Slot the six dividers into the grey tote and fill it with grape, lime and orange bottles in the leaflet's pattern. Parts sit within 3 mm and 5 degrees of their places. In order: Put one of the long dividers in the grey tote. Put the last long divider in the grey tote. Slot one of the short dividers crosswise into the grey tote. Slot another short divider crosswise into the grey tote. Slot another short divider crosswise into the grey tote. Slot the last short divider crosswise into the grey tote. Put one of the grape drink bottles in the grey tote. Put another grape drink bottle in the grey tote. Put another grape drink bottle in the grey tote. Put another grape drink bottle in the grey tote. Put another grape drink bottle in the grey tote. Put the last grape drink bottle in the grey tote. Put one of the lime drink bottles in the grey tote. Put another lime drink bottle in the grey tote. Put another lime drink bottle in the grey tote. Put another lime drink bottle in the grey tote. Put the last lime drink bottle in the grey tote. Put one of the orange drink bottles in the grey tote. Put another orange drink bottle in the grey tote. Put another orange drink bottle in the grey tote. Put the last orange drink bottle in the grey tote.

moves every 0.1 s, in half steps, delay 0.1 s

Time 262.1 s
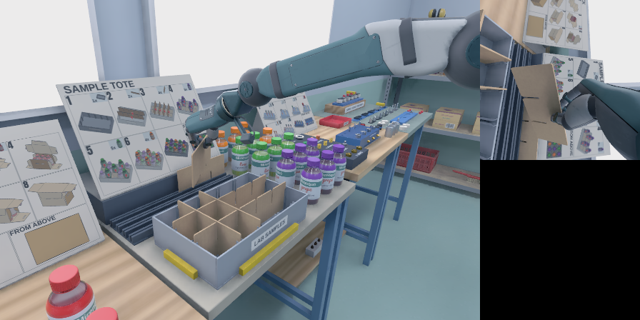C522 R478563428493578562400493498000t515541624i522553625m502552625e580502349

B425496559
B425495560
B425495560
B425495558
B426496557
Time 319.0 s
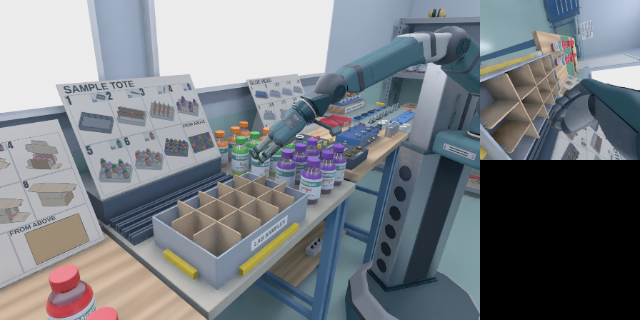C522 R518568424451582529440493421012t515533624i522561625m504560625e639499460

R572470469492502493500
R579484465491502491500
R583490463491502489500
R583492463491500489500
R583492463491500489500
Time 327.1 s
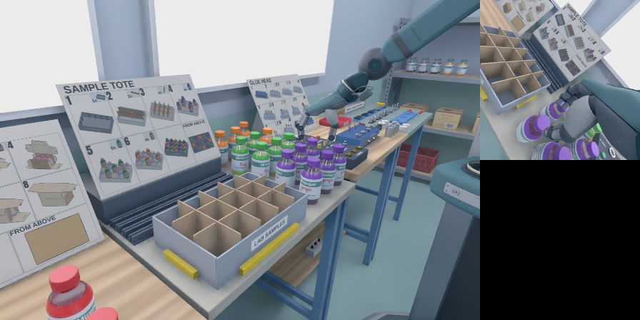C522 R555564444500600500408500539051t515514624i522580625m504580625e648459409

R501526502
R501520502
R501512502
hold
hold
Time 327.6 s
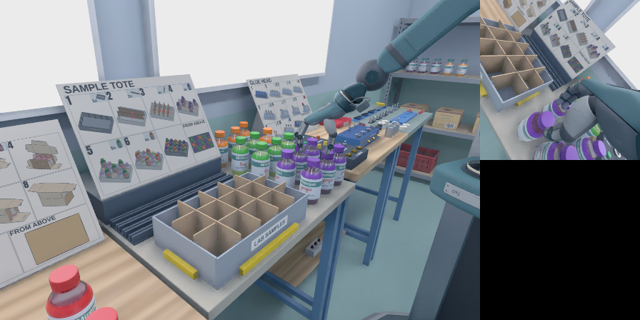C522 R555570445500600500408500539052t515513624i522580625m504580625e643459411

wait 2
R500502500
R500506500
R500512500
R500516500
R500516500
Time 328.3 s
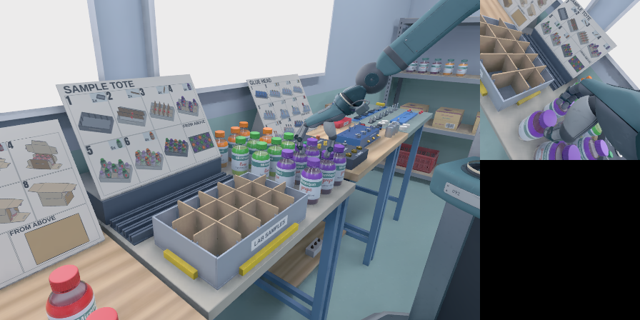C522 R555572444500600500408500539052t515513624i522580625m504580625e642459411

R500516500
R500516500
R498516501
R500514500
R500514500
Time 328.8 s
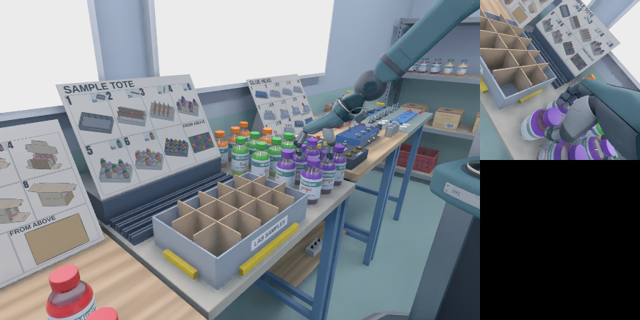C522 R555577444500600500408500539052t515513624i522580625m504580625e638460413

R500510500
R500506500
hold
R500502500500502500500
hold
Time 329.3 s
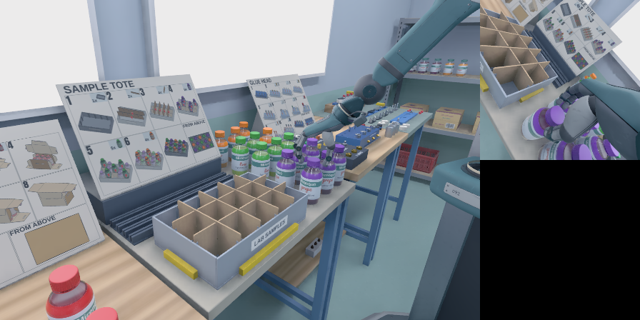C522 R555579444500600500408500539052t515513624i522580625m504580625e637460413

R500500500500500500500
Rt500506500i500495500m500495500
hold
Rt500505500i500495500m500495500
Rt500504500i500495500m500495500
Rt500504500i500495500m500495500
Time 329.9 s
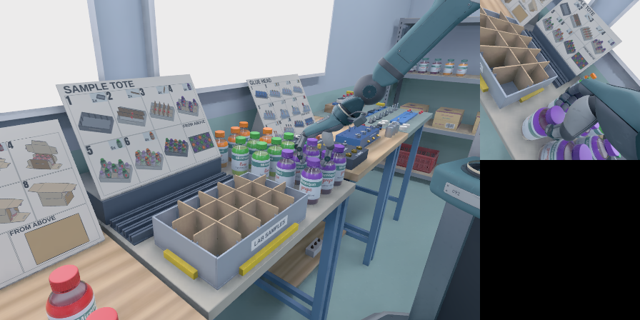C522 R555579444500600500408500540042t515519624i522575625m504576625e637460414

Ri500495500m500495500
Rt500503500i500495500m500495500
Rt500499500i500495500m500495500
Ri499500500m500495500
Rm500495500
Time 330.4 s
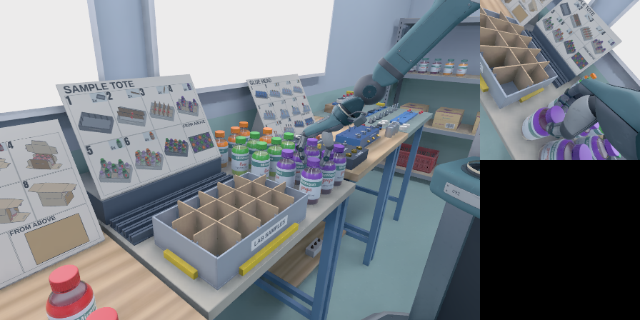C522 R555579444500600500408500540032t515521624i522568626m504567625e637460414

Rt500501500i500498500m501500500
Rt500509499i500493499m500499499
Rt501514498i500490498m500497499
Rt501516497i500490497m500495498
R500498500
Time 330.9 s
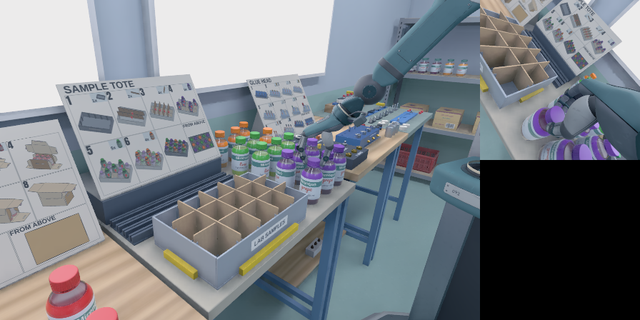C522 R555579444500600500408500540029t515522624i521567626m504566625e637460414

R500494500t501516496i499488497m500494498
R500490500
R500484500t501518496i499487497m500494498
R501472502t502520495i499486496m501493498
R501458502t502522494i499485495
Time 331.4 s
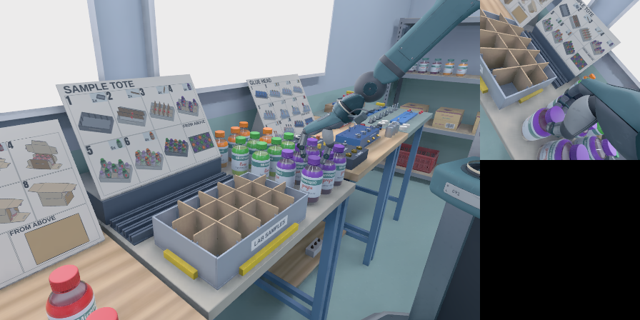C522 R555577444500600500408500540028t515523624i521567626m504565625e638460413

R500448500
R500444500m500493497
R500442500
R497442499
R493444492500498500500
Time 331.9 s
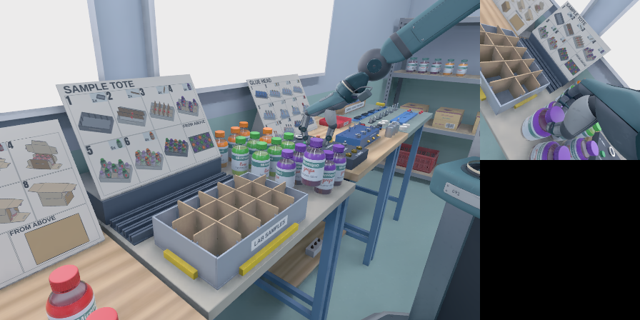C522 R555562445500600500408500540028t515523624i521566626m504565625e648459409

R486446483500494500500
R474456471500490500500
R461468458500486500500
R457484449500484500500
R453494444500482500500
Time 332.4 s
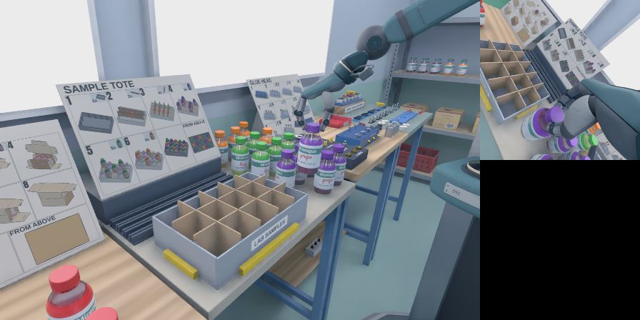C522 R547551436500600500405500530028t515523624i521566626m504565625e651459407

R452498440500482500500
R449498439498484501500
R449498439498484501500
R449498439498484501500
R452498440499486503500
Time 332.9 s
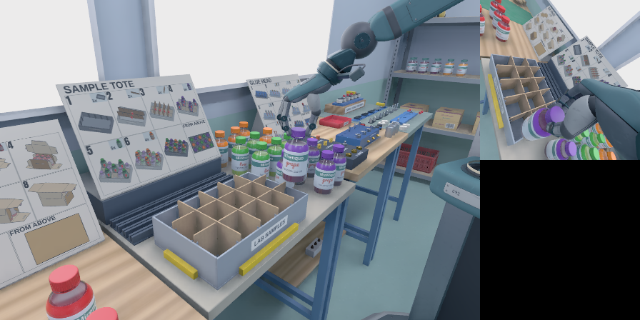C522 R534551420501600500401501514028t515523624i521566626m504565625e641459408

R452498440499486503500
R452498440500486500500
R452498440500486500500
R452498440500486500500
R453498439499488503500
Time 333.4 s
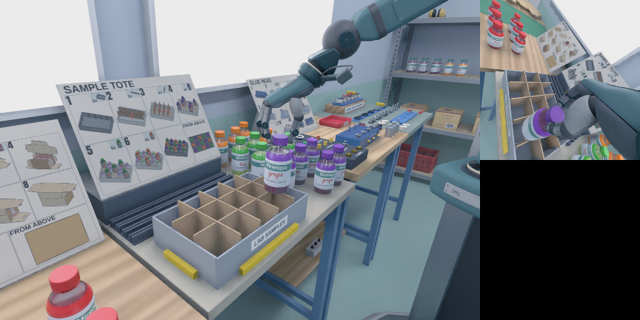C522 R522551406501600500400501503028t515523624i521566626m504565625e632461407

R454498441499488503500
R454498441500488500500
R452498442500490500500
R452498442499490503500
R452498442499490503500
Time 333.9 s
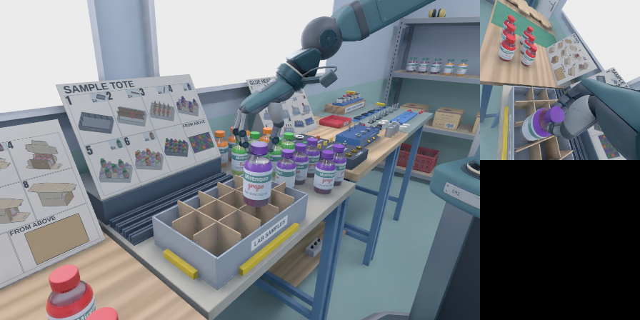C522 R509551391500600500400500492028t515523624i521566626m504565625e621465404

R452498442500490500500
R452498442500490500500
R452500442499492503500
R452498442499492503500
R455500445500492500500
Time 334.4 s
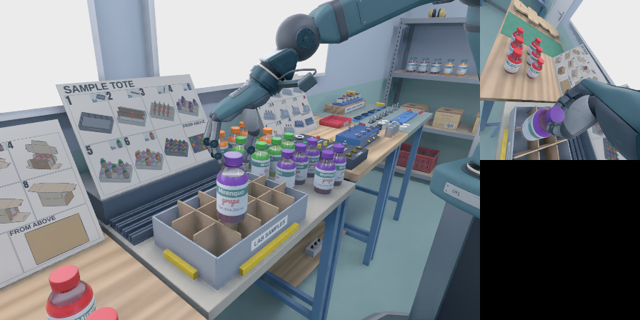C522 R496551375500600500401500483028t515523624i521566626m504565625e609471399

R471508461500494500500
R486516481
R496514493
R499510496
R501504497
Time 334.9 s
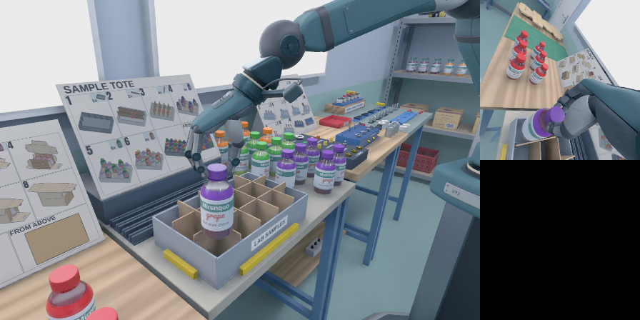C522 R491554368500600500402500479028t515523624i521566625m504565625e601477396

hold
hold
hold
hold
R501502502
R501506502
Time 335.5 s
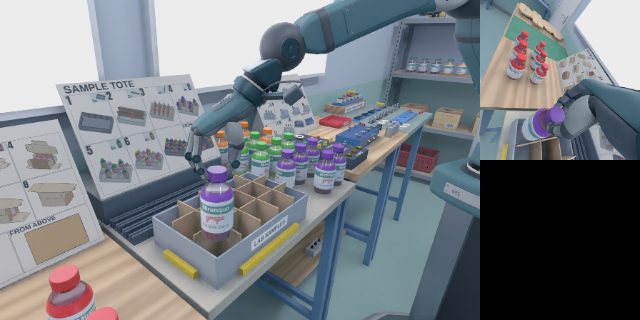C522 R491555368500600500402500479028t515523624i521566625m504565625e601477395

R501510502
R500510500
R500508500
R500508500
R502510499
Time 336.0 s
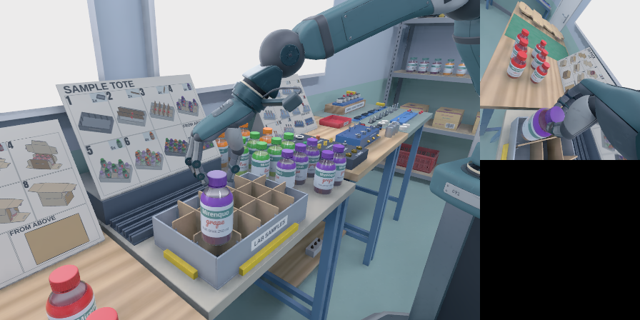C522 R491557368500600500402500479028t515523624i521566625m504565625e601478395

R502510499
R500508500
R500508500
R500510500
R500510500
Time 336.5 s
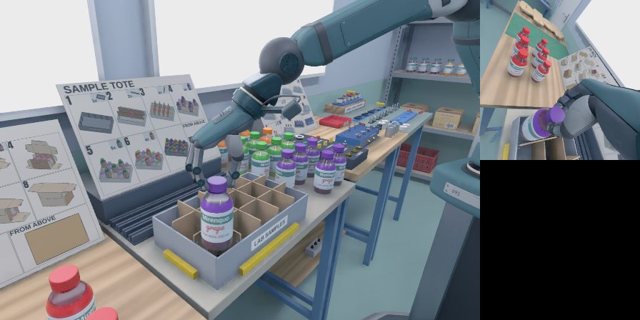C522 R491561368500600500402500479028t515523624i521566625m504565625e600478395

R500508500
R501508502
R503508501
R502508499
R500508500
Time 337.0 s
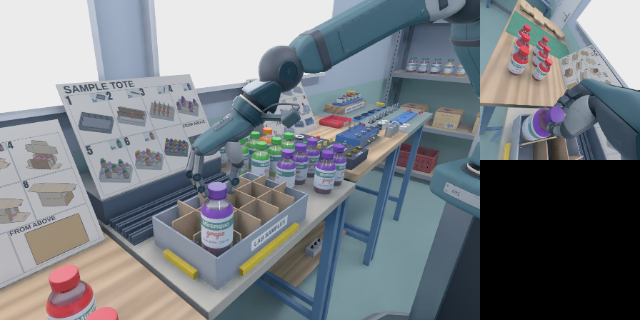C522 R491564368500600500402500479028t515523624i521566625m504565625e599479395

R500508500
R500508500
R500508500
R500510500
R500510500
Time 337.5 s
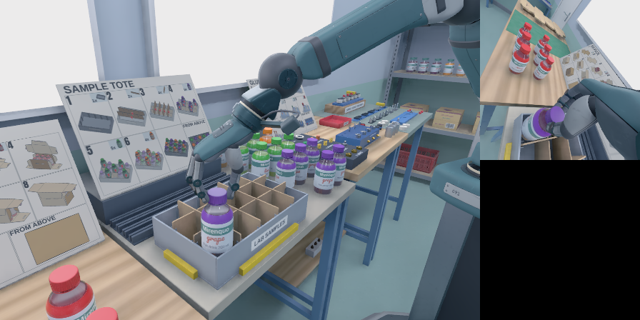C522 R491566368500600500402500479028t515523624i521566625m504565625e598480395

R500510500
R500508500
R500508500
R503508501
R503510501
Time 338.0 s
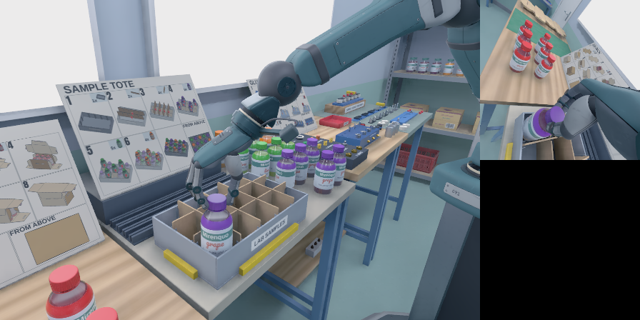C522 R491570368500600500402500479028t515523624i521566625m504565625e597481395

R500508500
R500508500
R500510500
R502510499
R500508500
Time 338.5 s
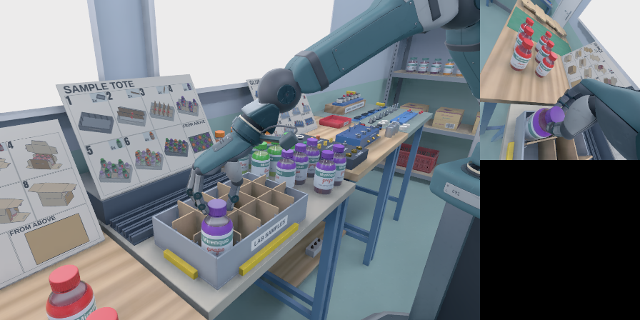C522 R491573368500600500402500479028t515523624i521566625m504565625e596482394

R500508500
R500508500
R500508500
R500508500
R500508500
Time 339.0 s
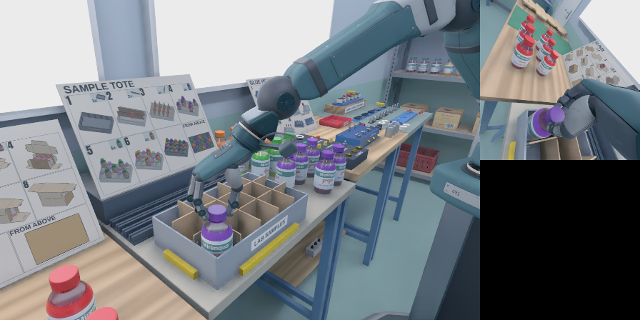C522 R491576368500600500402500479028t515523624i521566625m504565625e595483394

R500506500
R500504500
R502502499
R502504499
R500506500
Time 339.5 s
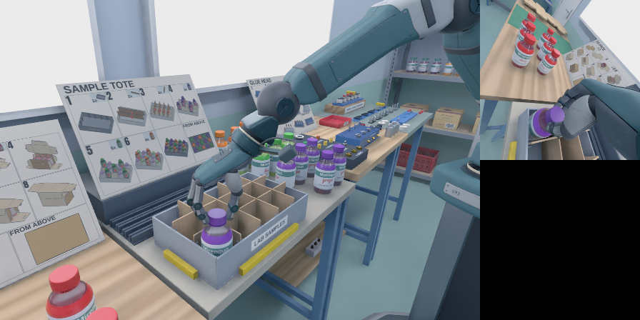C522 R491578368500600500402500479028t515523624i521566625m504565625e594483394

R500498500
hold
hold
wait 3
R500500500t502520495i500487496m500494498
Rt501509498i500494498m500497499
